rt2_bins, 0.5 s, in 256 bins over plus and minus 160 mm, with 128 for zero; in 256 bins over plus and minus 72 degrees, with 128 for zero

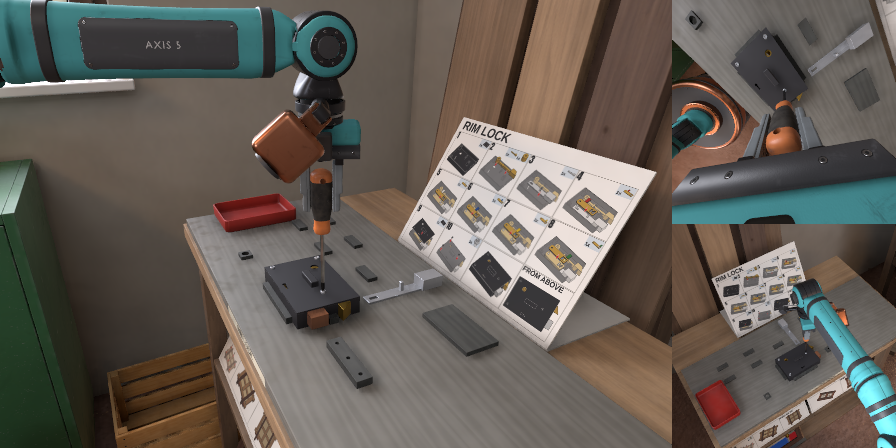R 717 -75 210, 0 0 -100, 92 -39 0, 33. Camera 464 -708 478, 37 84 -41, 92 -40 0

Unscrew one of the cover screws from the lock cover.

0 128 128 126 129 128 152 201
